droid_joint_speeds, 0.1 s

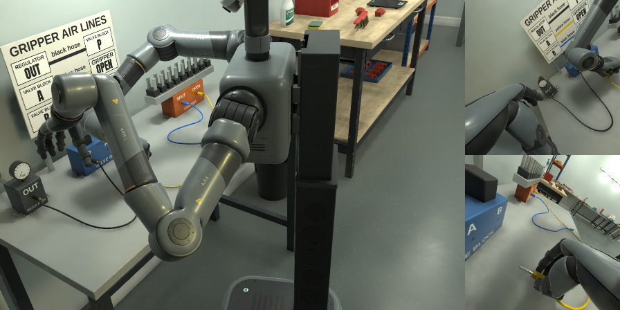R joints 95 25 -106 73 -73 98 8, 470 -40 890, 9 -4 -100, -57 -82 -2, 9, tips 16 33 123, 24 58 125, 6 60 124, -13 41 58. L joints 15 62 21 136 80 -99 18, 458 299 1137, 0 0 -100, -91 42 0, 96, tips 17 13 122, 29 -106 123, 6 -107 125, -18 -107 121. Torso joints 653. Base. Camera -122 1115 1687, 19 -83 -53, -98 -19 -6

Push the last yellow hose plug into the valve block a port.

[0.08, 0.62, 0.11, 0.69, -0.29, -0.47, -0.33, 1.00, 0.000, 0.000, 0.000, 0.000, 0.000, 0.000, 0.000, 0.000, 0.000, 0.000, 0.000, 0.000, 0.01, 0.01, -0.02, -0.01, 0.00, 0.01, 0.00, 0.00, 0.000, 0.000, 0.000, 0.000, 0.000, 0.000, 0.000, 0.000, 0.000, 0.000, 0.000, 0.000, -0.001, 0.000, 0.000, 0.00]
